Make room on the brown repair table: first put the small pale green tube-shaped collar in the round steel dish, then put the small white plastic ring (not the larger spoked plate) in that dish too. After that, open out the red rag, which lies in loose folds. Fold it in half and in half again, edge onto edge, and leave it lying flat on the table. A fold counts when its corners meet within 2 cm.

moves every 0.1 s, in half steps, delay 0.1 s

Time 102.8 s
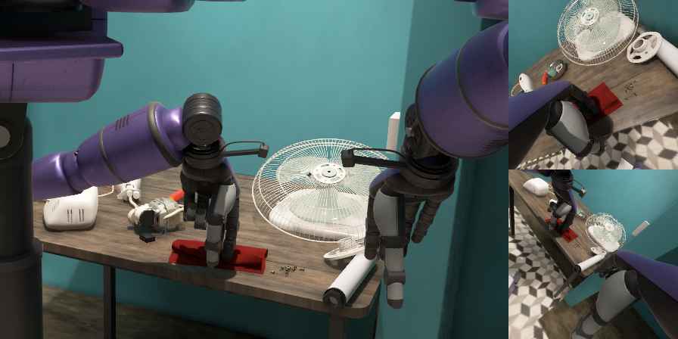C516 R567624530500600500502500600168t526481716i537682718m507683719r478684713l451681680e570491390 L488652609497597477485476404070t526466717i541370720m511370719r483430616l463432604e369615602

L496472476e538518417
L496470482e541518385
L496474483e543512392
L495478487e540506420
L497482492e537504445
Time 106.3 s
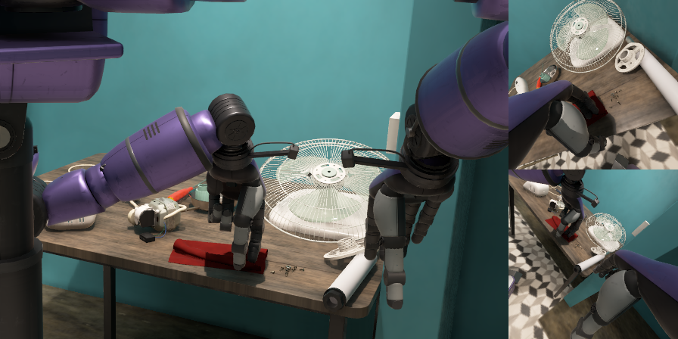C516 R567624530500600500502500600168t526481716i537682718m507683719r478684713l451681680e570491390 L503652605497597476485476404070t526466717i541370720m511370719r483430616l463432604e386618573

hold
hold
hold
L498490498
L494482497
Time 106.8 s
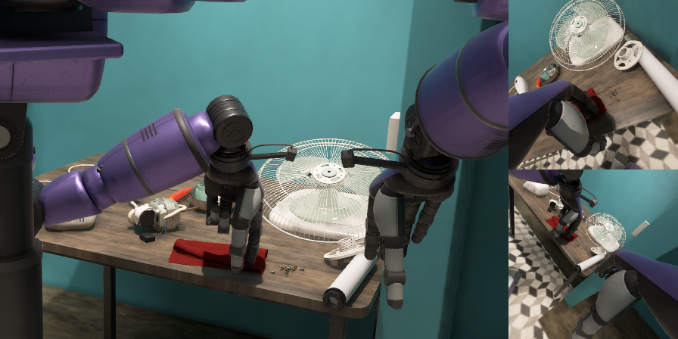C516 R567624530500600500502500600168t526481716i537682718m507683719r478684713l451681680e570491390 L502652604496597476485476404070t526466717i541370720m511370719r483430616l463432604e385618572

L487472505
L477472514500504500500
L461478530500506500500
L443488547500508502500e474500542
L432496558498510502500e459500550
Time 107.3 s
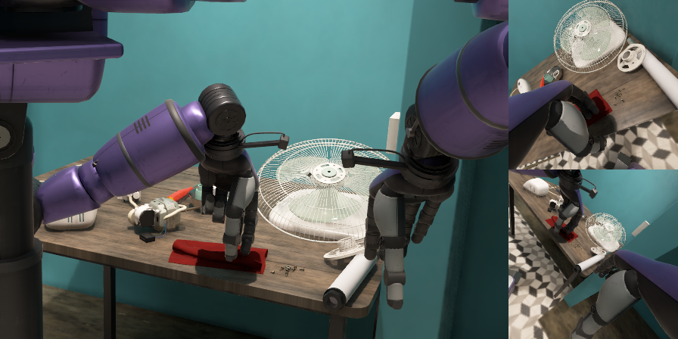C516 R567624530500600500502500600168t526481716i537682718m507683719r478684713l451681680e570491390 L498646607496597477482476404070t526466717i541370720m511370719r483430616l463432604e383618574

L430500563498510500500e453498548
L427502565500508500500e449496545
L427500565502508500500
L432500562502508500500
L436500556502508502500
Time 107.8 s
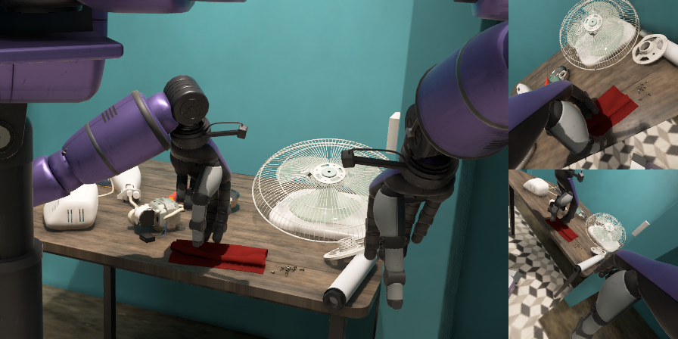C516 R567624530500600500502500600168t526481716i537682718m507683719r478684713l451681680e570491390 L479646624494597476473475407070t526466717i541370720m511370719r483430616l463432604e363617585

L452500542
L467500527504502502500
L485500511
hold
hold
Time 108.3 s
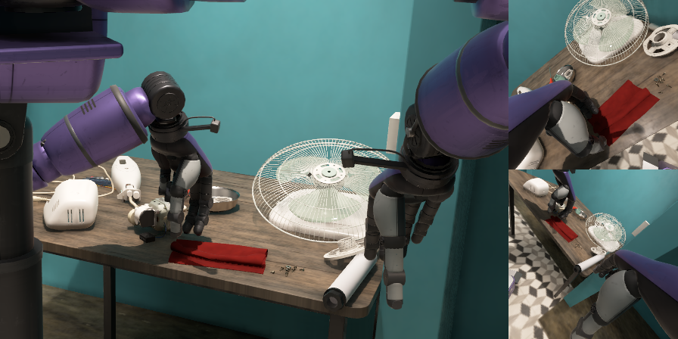C516 R567624530500600500502500600168t526481716i537682718m507683719r478684713l451681680e570491390 L468646634493597476468475409070t526466717i541370720m511370719r483430616l463432604e352615590

hold
hold
hold
hold
L500500498500506498500t500508500i500493500m500492500
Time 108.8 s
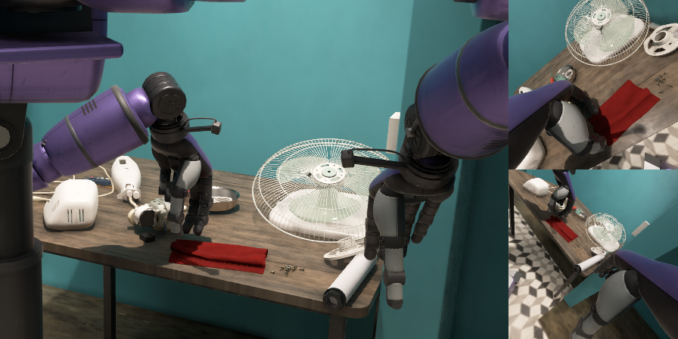C516 R567624530500600500502500600168t526481716i537682718m507683719r478684713l451681680e570491390 L468646634492597477469476408070t526466717i541370720m511370719r483430616l463432604e352615590

L502500498500512498500t500516500i500484500m500484500
L506500501502520496500t500523500i500477500m500477500
L512500501503528494500t500526500i500475500m500475500
L514500501503534492500t501522501i500479500m500474500e487488549
L514498501503534490500t501522501i500481501m500476500e485484551
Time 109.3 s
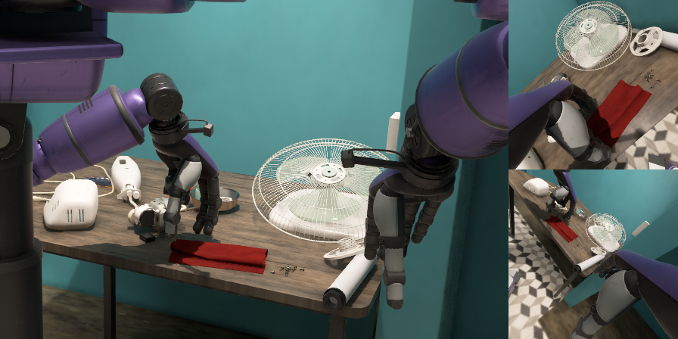C516 R567624530500600500502500600168t526481716i537682718m507683719r478684713l451681680e570491390 L470647634490598481451478415126t526494718i541342720m511342719r483430616l463432604e348613594

L514498503503534490500i500488500e486484545
L514498503501534490500t500510499i500492500e488484543
L514498501501534490500i500495499
L514498503501534488500i500496499
L514498503503532488500
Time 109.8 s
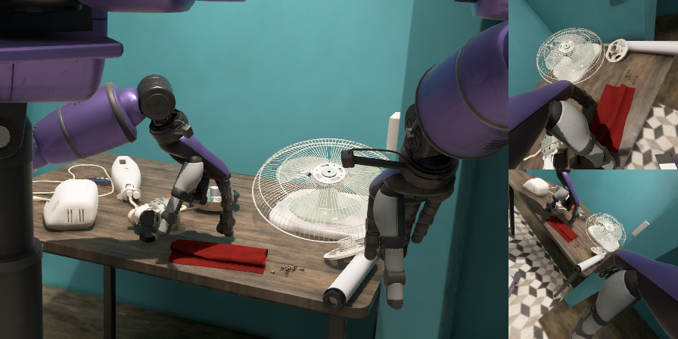C516 R567624530500600500502500600168t526481716i537682718m507683719r478684713l451681680e570491390 L475647635489599487424483437164t527513718i541323720m511322719r483430616l463432604e340608607

L514498503503532488500
L514498501501534488500
L514498501501534490500
L512498503501532490500
L512498503501532488500
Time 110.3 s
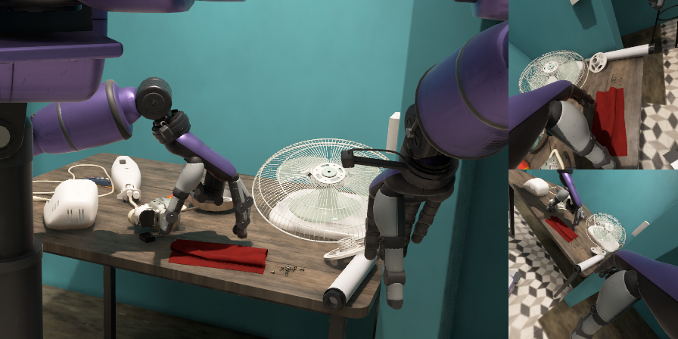C516 R567624530500600500502500600168t526481716i537682718m507683719r478684713l451681680e570491390 L480647636492599493406490466165t527514718i541322719m511322719r483430616l463432604e334601620

L512498503501532488500
L512500503501532490500
L514498503501534490500
L514498503501534488500
L514498503501532488500
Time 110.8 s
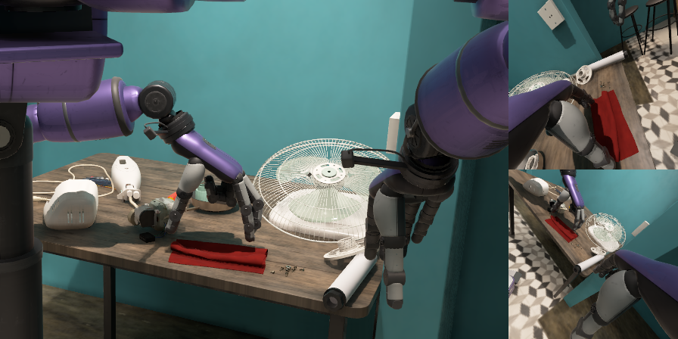C516 R567624530500600500502500600168t526481716i537682718m507683719r478684713l451681680e570491390 L484647637496600497400496500166t527514718i541322719m511322719r483430616l463432604e332592635

L512500501501532490500
L510500503501528492500
L510500505501520492500
L504504502499512494500
L500508498
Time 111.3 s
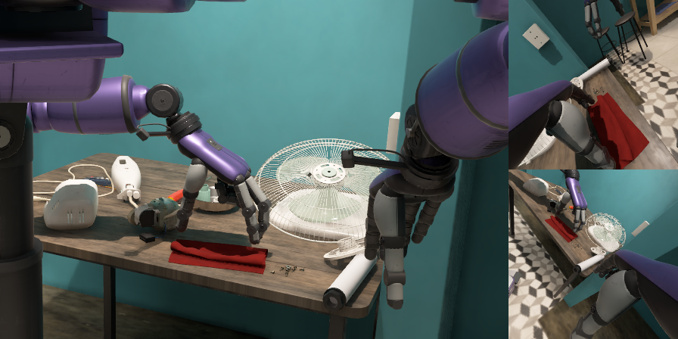C516 R567624530500600500502500600168t526481716i537682718m507683719r478684713l451681680e570491390 L488648638502600500404502527166t527514718i541322719m511322719r483430616l463432604e334584647

L498510500498500498500
L498510500
L498506500
L496504498
hold
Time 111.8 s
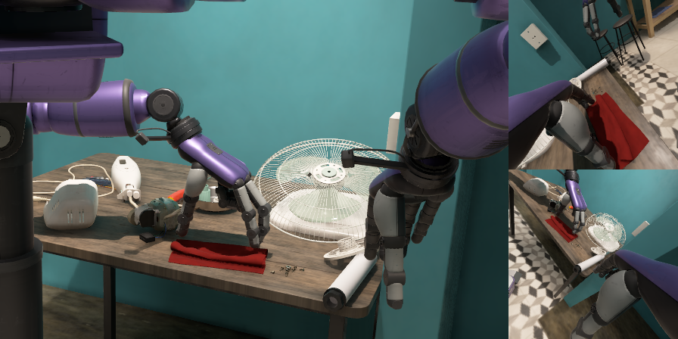C516 R567624530500600500502500600168t526481716i537682718m507683719r478684713l451681680e570491390 L488651638502600499404503528166t527514718i541322719m511322719r483430616l463432604e334584647

hold
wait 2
L500502502
L500508504500498500500
L500514504
L500518502500498500500
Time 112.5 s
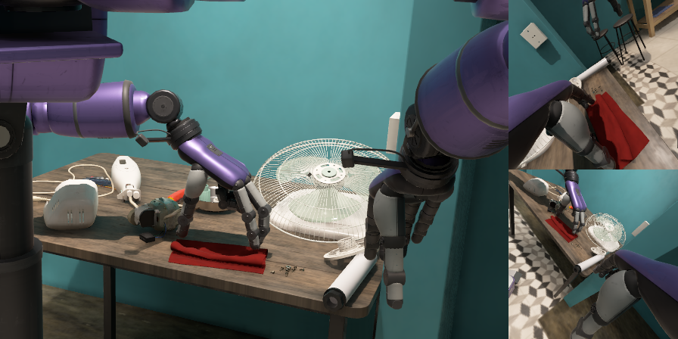C516 R567624530500600500502500600168t526481716i537682718m507683719r478684713l451681680e570491390 L488652638502600499404503527166t527514718i541322719m511322719r483430616l463432604e333584646

L498518500502496500500
L496514496
L495506487500496500500e523522486
L496500482500494500500
L494500475502494500500
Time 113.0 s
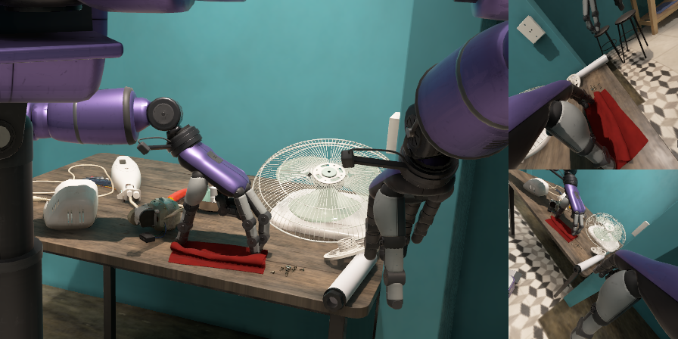C516 R567624530500600500502500600168t526481716i537682718m507683719r478684713l451681680e570491390 L488656638502600499403502524166t527514718i541322719m511322719r483430616l463432604e334587643

L493500473502494500500
L493498471500494500500
L493498471500492500500
L493500469500494500500
L493500469500496500500
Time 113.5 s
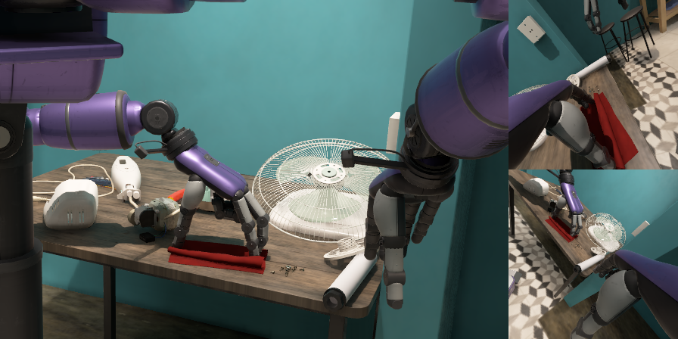C516 R567624530500600500502500600168t526481716i537682718m507683719r478684713l451681680e570491390 L487656631502600499401502517166t527514718i541322719m511322719r483430616l463432604e331591637

L495498471500496500500
L495498471500496502500
L495498471500496502500
L495498471
L495498473500498500500
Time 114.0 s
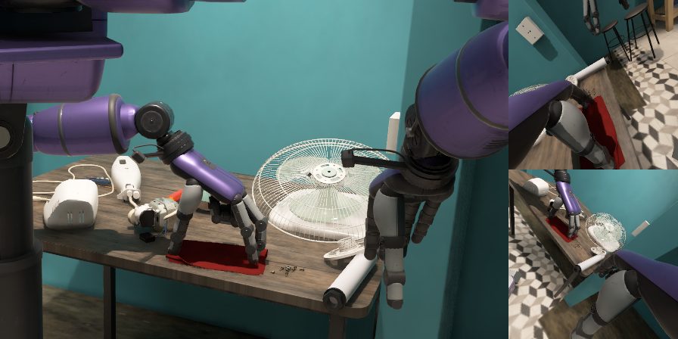C516 R567624530500600500502500600168t526481716i537682718m507683719r478684713l451681680e570491390 L486656623501600499401502512166t527514718i541322719m511322719r483430616l463432604e330594630

L494498477
L496500482
L497500488
L499500494
L498498498500500500500
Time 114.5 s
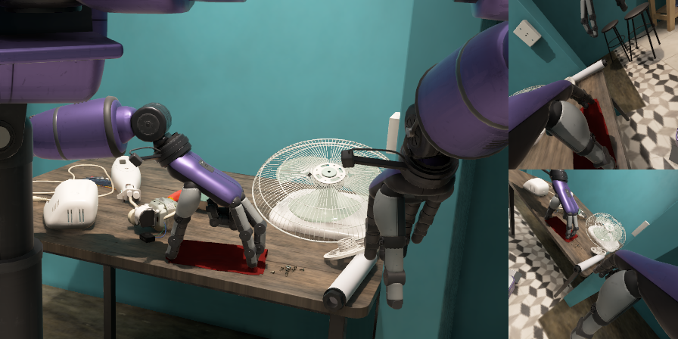C516 R567624530500600500502500600168t526481716i537682718m507683719r478684713l451681680e570491390 L485656618501600500401501511166t527514718i541322719m511322719r483430616l463432604e330596627

hold
hold
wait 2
L498494500t500495500i500505500m500505500
L498486500t500488500i500512500m500512500
L498476500t500488500i500512500m500512500
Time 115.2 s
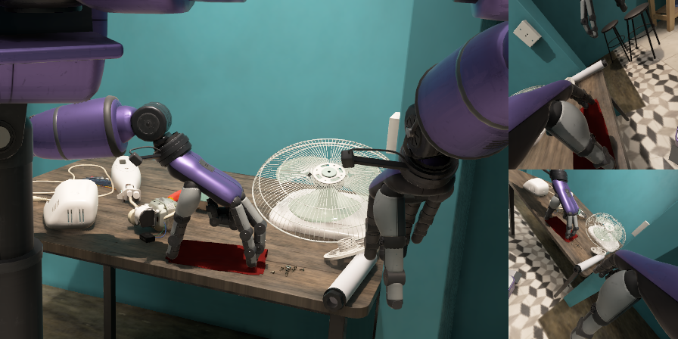C516 R567624530500600500502500600168t526481716i537682718m507683719r478684713l451681680e570491390 L486655618501600500401501511159t527511718i541326720m511325719r483430616l463432604e330596627

L500472500t500490500i500511500m500512500e535508509
L504476500t499489500i500511500m500512500
L510484501t499488500i500511500m500512500
L512492505500502502500t500489500i500511500m500512500
L514496505t500490500i500511500m500512500
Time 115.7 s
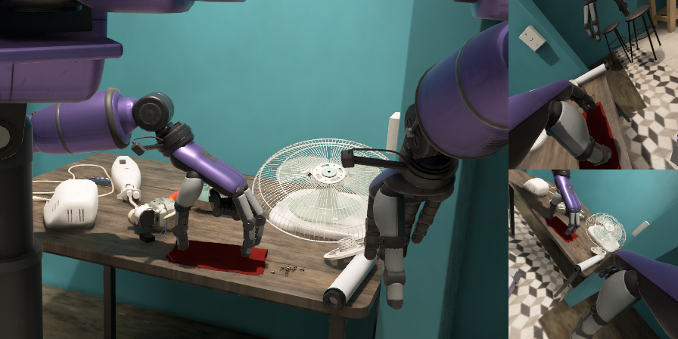C516 R567624530500600500502500600168t526481716i537682718m507683719r478684713l451681680e570491390 L487650618501600500401501511120t526491718i541345720m511345719r483430616l463432604e332596628

L514498505t500490500i500511500m500512500
L514498505t500491500i500511500m500512500
L512498505t500491500i500512500m500512500
L514498505500502500500t500491500i500512500m500512500
L514498505t500491500i500512500m500512500
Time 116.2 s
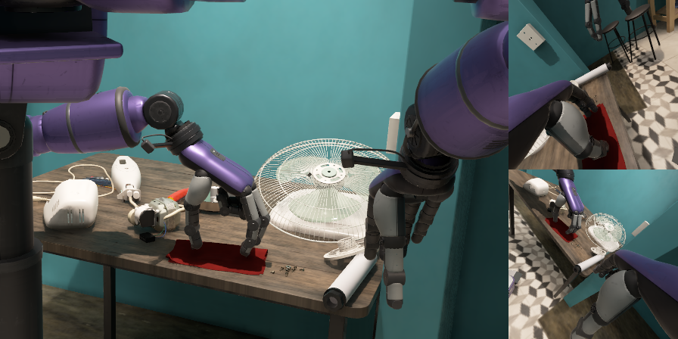C516 R567624530500600500502500600168t526481716i537682718m507683719r478684713l451681680e570491390 L491649620500600500401500512087t526477718i541364720m511365719r483430616l463432604e337597631

L514498505t500490500i500512500m500512500
L514498505t500490500i500512500m500511500
L514498505t500490500i500506500m500505500
L514498505500502498500t500489500i500505500m500504500
L514498505t500499500
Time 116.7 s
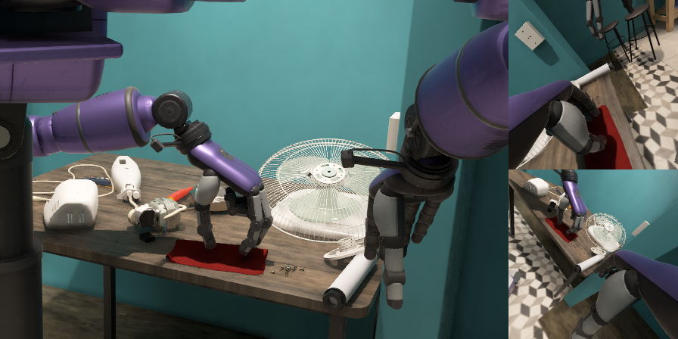C516 R567624530500600500502500600168t526481716i537682718m507683719r478684713l451681680e570491390 L496650622500600500401500513056t526462718i541380720m511380719r483430616l463432604e343598633

L514498505t500496499i500505499m500505499r500500497l500499498
L514498505t500499500i500501500m500501500r500500499l501500500
L514498505t500493499i500502499m500502499r500500498l500500499
L514498505500502500500t500497500i500498500m500498500r500500501l500500501
L512498505t500497500i500501500m501500500
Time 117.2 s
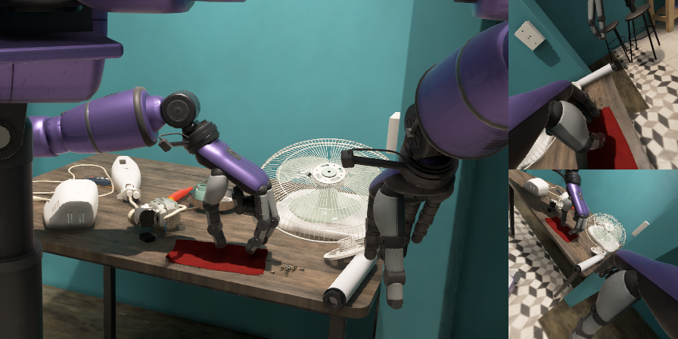C516 R567624530500600500502500600168t526481716i537682718m507683719r478684713l451681680e570491390 L500649623500600499401500514046t526455717i541384719m511384719r483430614l463432603e347598634

L514496505i500498501m501498501
L514498503l501500501
L512498503m500499500
L512498505e538508498
L511498507502502498500e538508500
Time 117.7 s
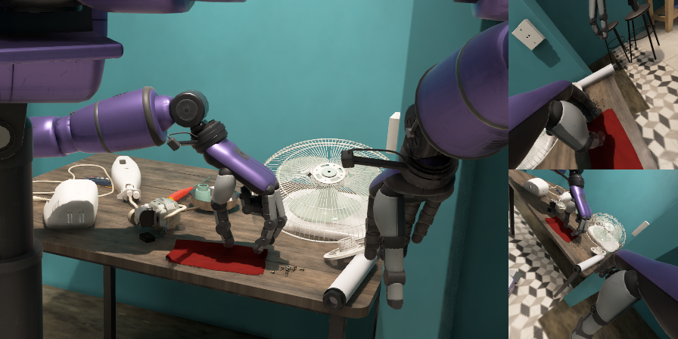C516 R567624530500600500502500600168t526481716i537682718m507683719r478684713l451681680e570491390 L504649625499600499401499515046t526454718i541382720m511382719r483430615l463431604e352598636

L508500505
L504502502
L502502500
L498504498
L498504500
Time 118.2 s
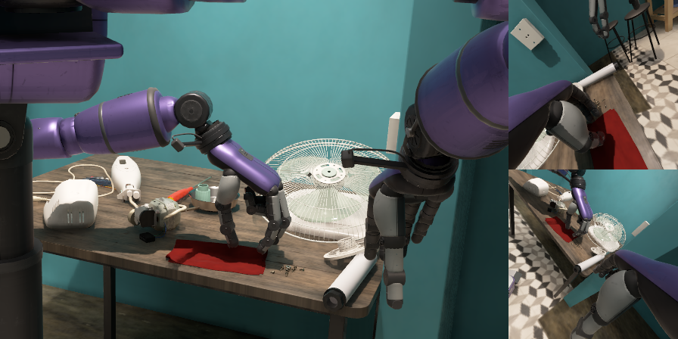C516 R567624530500600500502500600168t526481716i537682718m507683719r478684713l451681680e570491390 L506650626499600500401499516046t526454718i541382720m511382719r483430616l463431604e355599635

L498504500
L498502500
L496502498
hold
hold
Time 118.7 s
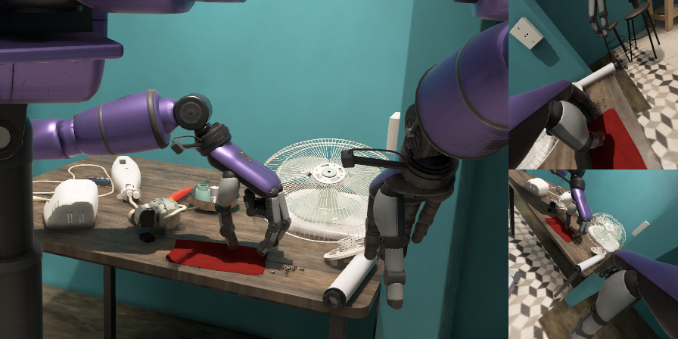C516 R567624530500600500502500600168t526481716i537682718m507683719r478684713l451681680e570491390 L506651626499600500401499516046t526454718i541382720m511382719r483430616l463431604e354599635

hold
L484498500500498502500
L466496503502496504500
L439496504503494506500
L419496502505492509500
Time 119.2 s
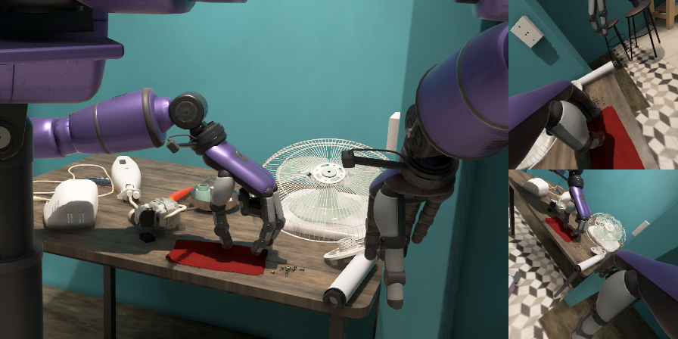C516 R567624530500600500502500600168t526481716i537682718m507683719r478684713l451681680e570491390 L501651626498600501401498514046t526454718i541382720m511382719r483430616l463431604e351599635

L405496501507490513500
L401496504509488515500e462488496
L399496504507490515500e464488497
L399498502506490517500e468486501
L401500502506490519500e475486506
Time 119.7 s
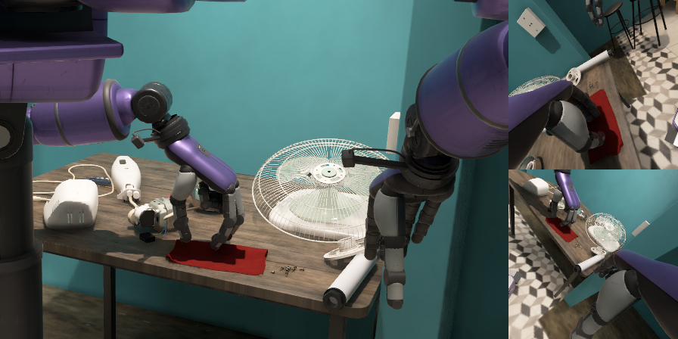C516 R567624530500600500502500600168t526481716i537682718m507683719r478684713l451681680e570491390 L475649628490599506401490503046t526454718i541382720m511382719r483430616l463431604e331593632

L409502503506492519500e483486506
L427508503504494517500
L450516501505496513500
L472522499
L486526499
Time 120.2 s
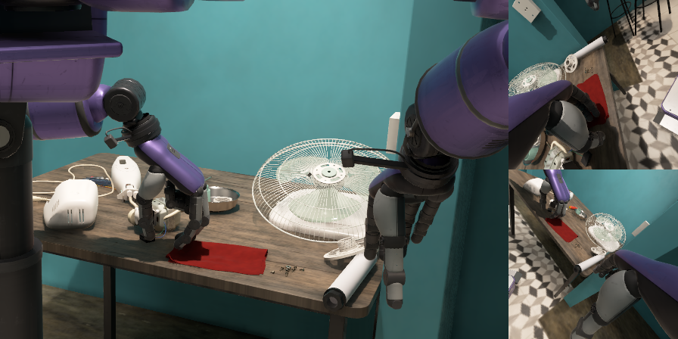C516 R567624530500600500502500600168t526481716i537682718m507683719r478684713l451681680e570491390 L456651628481598509402482495046t526454718i541382720m511382719r483430616l463431604e315586629

L490520497
L490510495
L487502491
L483500488
L479500486
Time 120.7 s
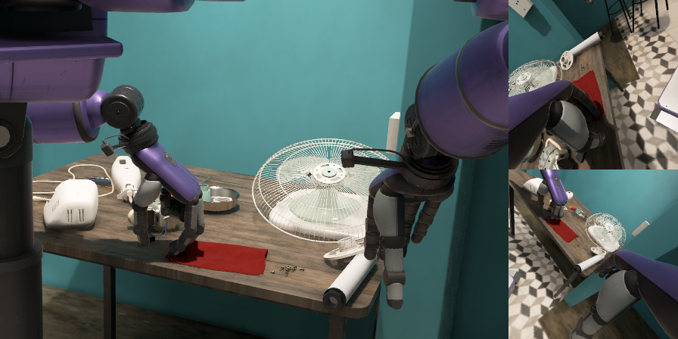C516 R567624530500600500502500600168t526481716i537682718m507683719r478684713l451681680e570491390 L453654627479597509402480495046t526454718i541382720m511382719r483430616l463431604e314586628

L479502486
L479502486
L479500486
L481494488
L481490488
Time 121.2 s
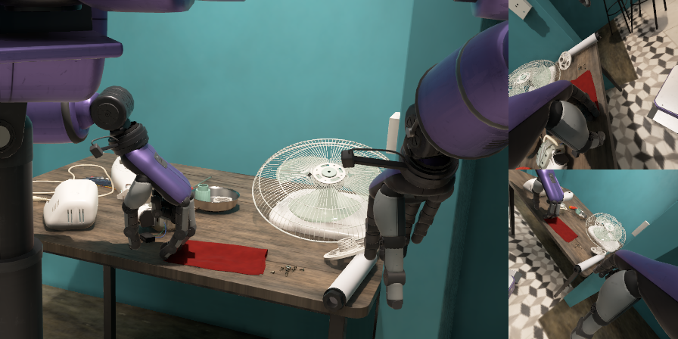C516 R567624530500600500502500600168t526481716i537682718m507683719r478684713l451681680e570491390 L448654624480597510402480495046t526454718i541382720m511382719r483430616l463431604e308584625

L483482488
L485478488
L487480493
L490486495
hold
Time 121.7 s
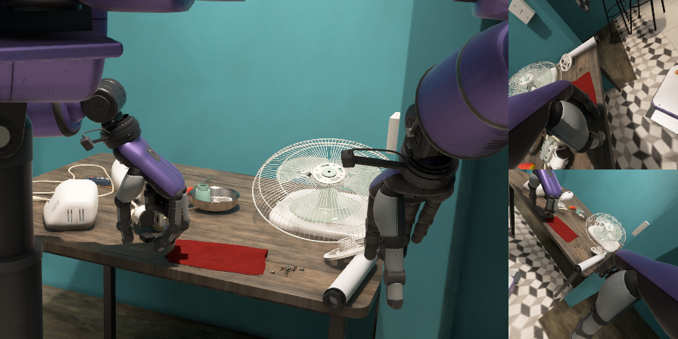C516 R567624530500600500502500600168t526481716i537682718m507683719r478684713l451681680e570491390 L445650621480597510402480495046t526454718i541382720m511382719r483430616l463431604e305582625

L498498500
hold
hold
L512498501t500501500
L530498503
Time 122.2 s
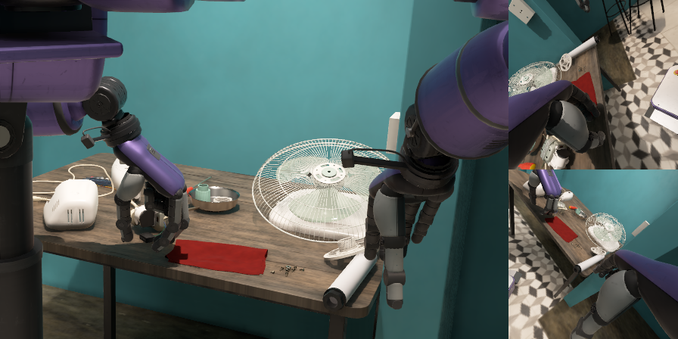C516 R567624530500600500502500600168t526481716i537682718m507683719r478684713l451681680e570491390 L445649621479597510402480495046t526454718i541382720m511382719r483430616l463431604e305582625

L558496506
L579496510
L591494511
L597494511e629554515
L597494511497502494500e618544509
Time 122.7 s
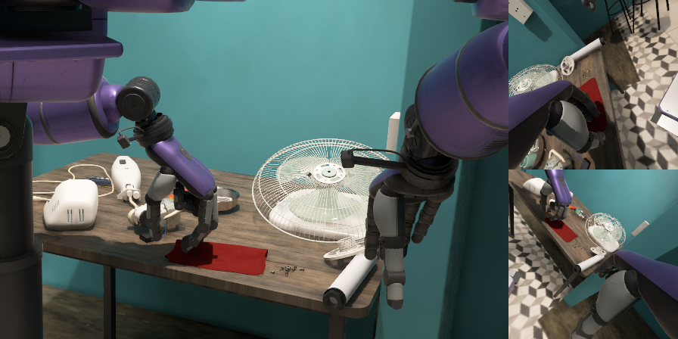C516 R567624530500600500502500600168t526481716i537682718m507683719r478684713l451681680e570491389 L464649624477597510403478495047t526455718i541382720m511382719r483430616l463431604e326592630

L594496509495506489500e598530510
L588498509492512483500e567516509
L584502506490516477500e544508506
L580506506489516473500
L572510505487516473500
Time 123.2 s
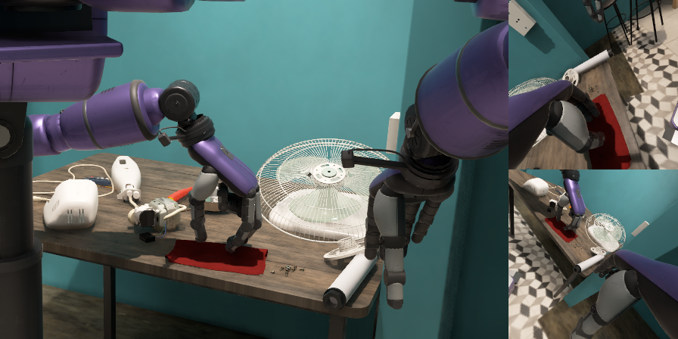C516 R567624530500600500502500600168t526481716i537682718m507683719r478684713l451681680e570491390 L490649626485599506401485507047t526455718i541382720m511382719r483430616l463431604e349598634

L560514504490512475500
L546516500494506481500
L526516497
L512512497
L502506498501498492500
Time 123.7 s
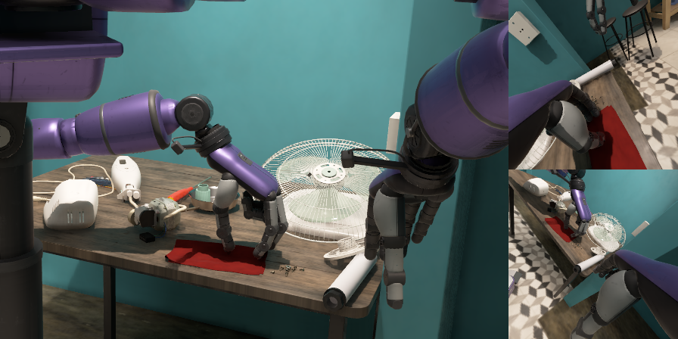C516 R567624530500600500502500600168t526481716i537682718m507683719r478684713l451681680e570491390 L505653626496600500401496516047t526455718i541382720m511382719r483430616l463431604e354599635

hold
hold
L496500498
hold
L498504500
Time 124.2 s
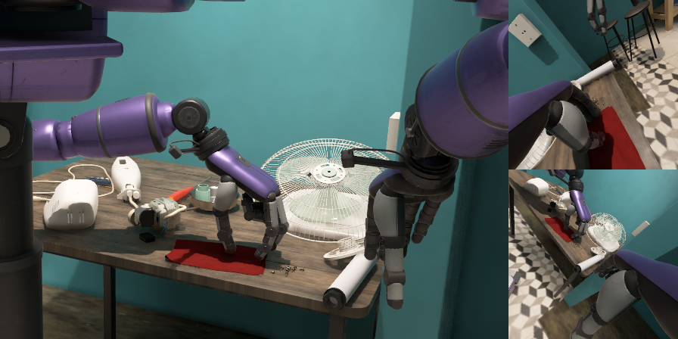C516 R567624530500600500502500600168t526481716i537682718m507683719r478684713l451681680e570491390 L505654626499600500401499516047t526455718i541382720m511382719r483430616l463431604e352599634

L496506502
L494512499
L496516500
L496518500
L498514500
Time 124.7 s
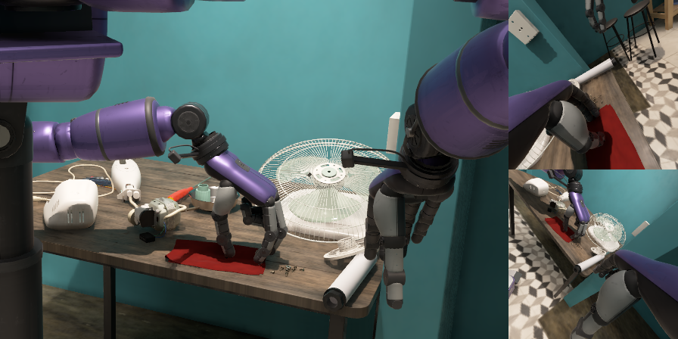C516 R567624530500600500502500600168t526481716i537682718m507683719r478684713l451681680e570491390 L505657626499600500401499516047t526455718i541382720m511382719r483430616l463431604e352599633

L496512500
hold
L494512499500500502500t500497500i500501500m500501500
Lt501491498i500503499m500504499r500499496l500500497
Lt501486497i500506499m499506498r500500495l501499495
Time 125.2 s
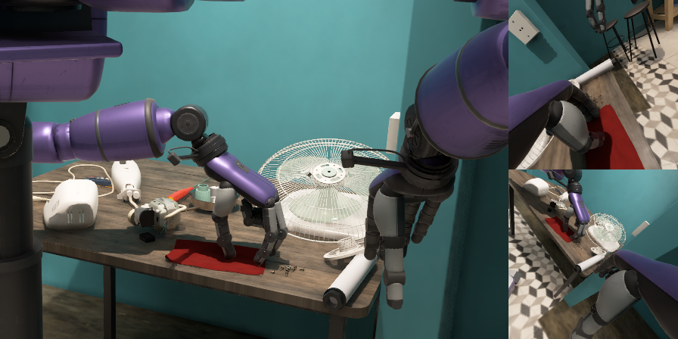C516 R567624530500600500502500600168t526481716i537682718m507683719r478684713l451681680e570491390 L505658626500600500401500516045t526454718i541383719m511382719r483430615l463431604e351599633

Lt501485497i500507499m499506498r500500495
Lt500491498r500500495l502499496
Lt500497500m500502500r500499495l501499496
L494510499t500496499i499504499m500503499r500499495l501499496
Lm500503500r500499495l500499496
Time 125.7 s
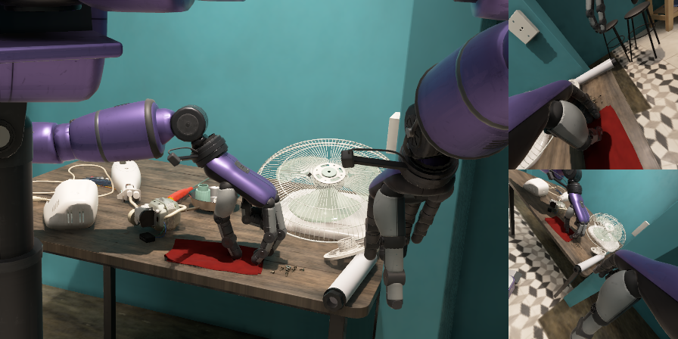C516 R567624530500600500502500600168t526481716i537682718m507683719r478684713l451681680e570491390 L505658626501600499401501516024t527440715i541390718m510389717r483429607l463430597e351600633

Lt501488497i499508499m500507499r499499495l500499496
Lt501489497i499507499m500506499r499499495l500499496
Lt501488497i499508499m500507498r499499496l500499496
Lt500492498i500506499m500506499r500498497l500499497
Lt500494499i500505499m500505499r500498498l500499498
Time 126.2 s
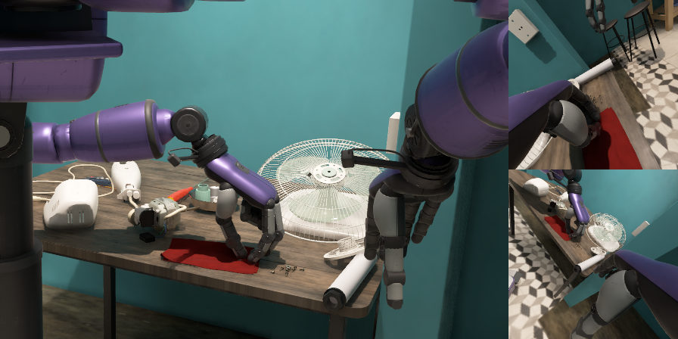C516 R567624530500600500502500600168t526481716i537682718m507683719r478684713l451681680e570491390 L505658626500600500401500516000t529425711i540399716m510398715r482428600l462428591e351600633

Lt500495499i500504499m500504499r500497498
Lt500495499i500504500m500504500
L494506499t500495499i500505500r499498499
Lt500495499i499506500m500503500
L494508499t501493498i499507499m500504499
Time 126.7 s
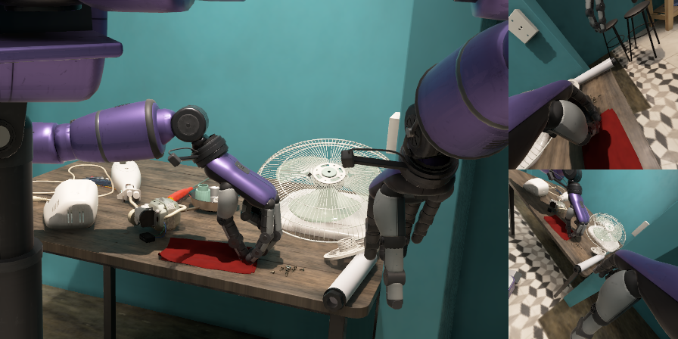C516 R567624530500600500502500600168t526481716i537682718m507683719r478684713l451681680e570491390 L505658626500600500401500516000t528422711i540403716m510404715r482425598l461427589e351600633

Lt501492498m500504499
Lt501491497i499507498m500504499
Li499507498m500504499
Lt501490497i499508498
Lm500504499
hold
Lt501488496i498509497m499505498
hold
Lm499505498
Lm500505498
Li499510497
Lm500505498
hold
Lt501487495m500506498
L492506497
L492498497
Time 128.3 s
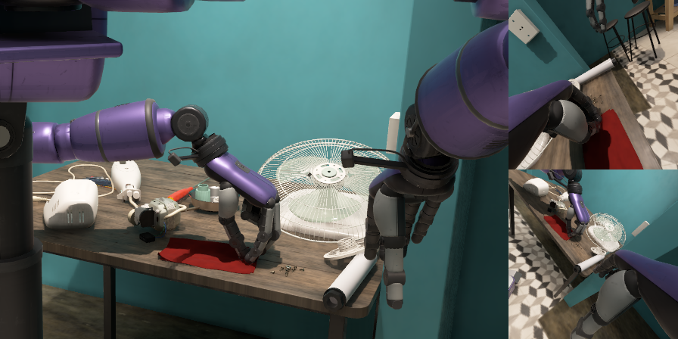C516 R567624530500600500502500600168t526481716i537682718m507683719r478684713l451681680e570491390 L505658626500600500401500516000t528422713i541406718m510408716r482425598l461427589e351600633

L494488497t501486495i498510497
L496482500
L498482500
L498490500t500490496i498507497m500503498r500500501l501500501
L498496500t499509501i500491501m500489501r500504505l501501503
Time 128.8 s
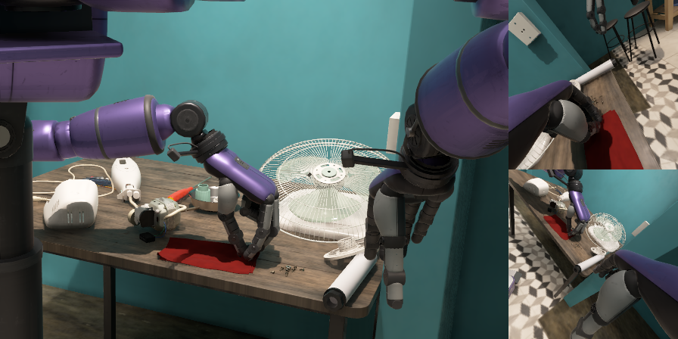C516 R567624530500600500502500600168t526481716i537682718m507683719r478684713l451681680e570491390 L504655626500600500401500516000t528422714i541406719m511408716r482425598l461427589e351599634

L494498501t498528504i501483501m500484501r500502509l501502508
L490498501500502500500t499528504i501480501m500475503r500503510l501503508
L488498501t499528503i500483500m500478502
L488500501500502498500i499487500r500500503l500501503
L488500501r500500504l500500503e512506499
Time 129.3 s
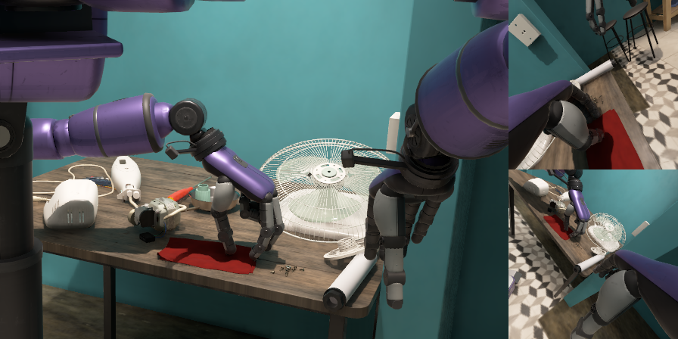C516 R567624530500600500502500600168t526481716i537682718m507683719r478684713l451681680e570491390 L503655626499600500401499517040t527450718i542385719m511383719r482429609l462430598e350598635

L486500501i500496500l501500503e514506499
L488500501500502500500r500500504l501500503e516502504
L488500501r500501503l501500502
L488500501l501501502
L488500501498502500500l501501502
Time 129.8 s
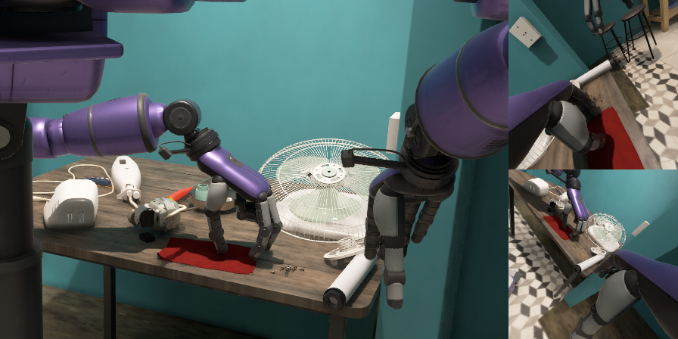C516 R567624530500600500502500600168t526481716i537682718m507683719r478684713l451681680e570491390 L500655627501600500402501518055t526459718i541378719m511377719r483429614l462430602e346598635

L490500501r500500501
L492500501
hold
hold
hold
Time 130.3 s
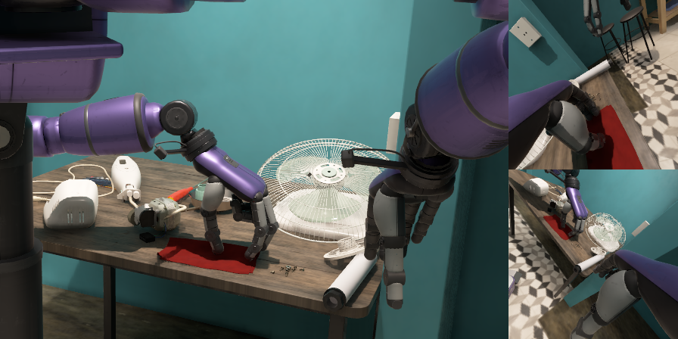C516 R567624530500600500502500600168t526481716i537682718m507683719r478684713l451681680e570491390 L498655627501600499402501519055t526459718i541378719m511377719r483430616l463431604e344597635

L498502500
L498508500
L498512498
L498514498
L496514500
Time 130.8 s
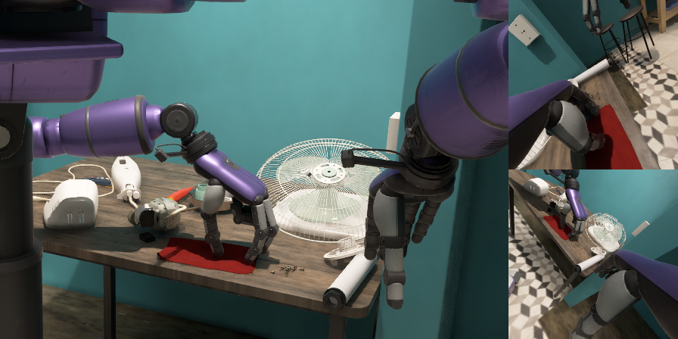C516 R567624530500600500502500600168t526481716i537682718m507683719r478684713l451681680e570491390 L499657627501600499402501519055t526459718i541378719m511377719r483430616l463431604e345597635

L496514502
L496516500
L496516500
hold
Lm500500501
hold
